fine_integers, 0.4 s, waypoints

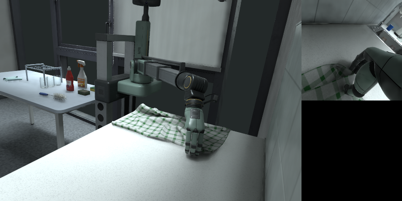R 717 -713 926, 1 -1 -100, 37 -93 2, 39, tips 16 23 123, 21 77 125, 4 76 125, -13 75 122. Camera 869 -1353 1292, -45 84 -30, 87 49 7
71711,-71258,92623,30696,5924,50,3889,1615,2262,12318,2107,7668,12528,375,7635,12517,-1282,7515,12201

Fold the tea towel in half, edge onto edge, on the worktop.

71367,-70587,92238,30770,5965,-33,3033,1547,2475,12412,2106,6873,12528,377,6961,12517,-1280,6800,12199
